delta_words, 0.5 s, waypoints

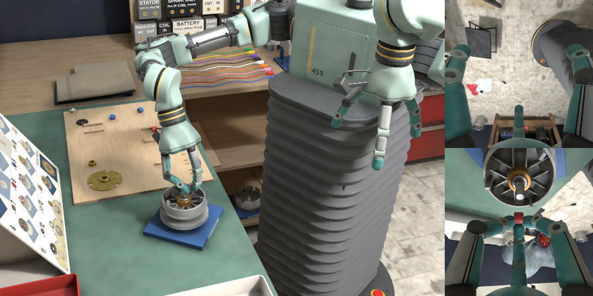R -52 683 898, 29 90 -33, 95 -22 23, 4, tips 0 -14 146, 11 7 146, -2 1 144. L 287 468 769, 0 100 0, -73 0 68, 142, tips 0 82 147, 71 -41 147, -71 -41 147. Base. Camera 1601, 1 54 84, 100 -2 0

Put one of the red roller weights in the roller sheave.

R left 1 down 8 away 2 tipaway 0 close 4t501514492i488484489m503498498 L right 0 tipaway 0 B500500500
